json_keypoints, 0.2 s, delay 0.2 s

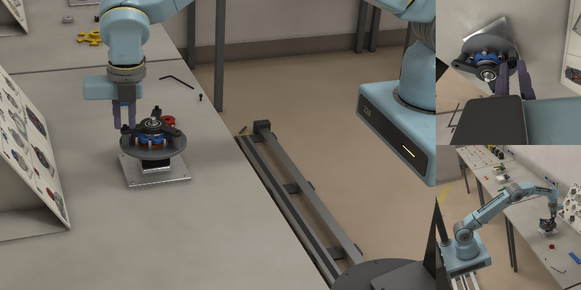R 725 38 117, 0 0 -100, 98 -19 0, 14. Base. Camera 921 1213 743, -26 -83 -49, -96 29 2
{"arm": {"points": [725.4, 37.8, 237.5, 708.3, 41.3, 117.5, 741.8, 34.9, 117.4]}, "base": [0.0, 0.0, 0.000]}

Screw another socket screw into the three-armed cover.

{"arm": {"points": [726.3, 33.5, 237.5, 710.2, 26.6, 117.6, 741.6, 40.1, 117.4]}}
